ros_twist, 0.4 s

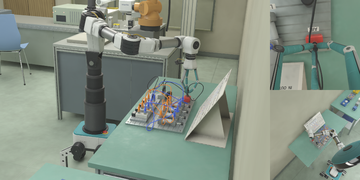R 667 -243 78, 1 1 -100, 68 74 1, 8, tips 0 -10 199, 10 5 199, -9 4 199. Base. Camera 684 -2142 787, -17 92 -36, 98 19 3

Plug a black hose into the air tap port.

twist: {linear: {x: -0.003, y: -0.001, z: -0.020}, angular: {x: 0.04, y: -0.02, z: 0.00}}
gripper: {position: 0.000}
thumb: {thumb_x: 0.000, thumb_y: 0.018, thumb_z: -0.005}
index: {index_x: -0.019, index_y: -0.012, index_z: -0.008}
middle: {middle_x: 0.019, middle_y: -0.010, middle_z: -0.008}
cmd_vel: {linear: {x: 0.000, y: 0.000}, angular: {z: 0.000}}
